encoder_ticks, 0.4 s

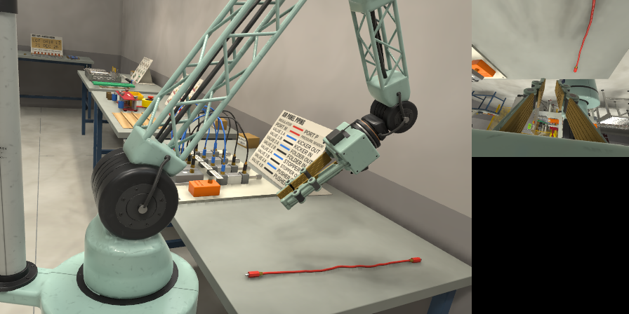R joints 63 28 119 14 74 8, 292 -338 173, -9 67 -73, -98 -18 -4, 30. Torso joints 19. Base. Camera -617 -176 534, 96 -1 -29, 3 -99 13
2759,2372,3407,2204,2885,2134,30,19,0,0,2048

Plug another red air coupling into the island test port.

2801,2385,3505,2113,2804,2083,30,19,0,0,2048
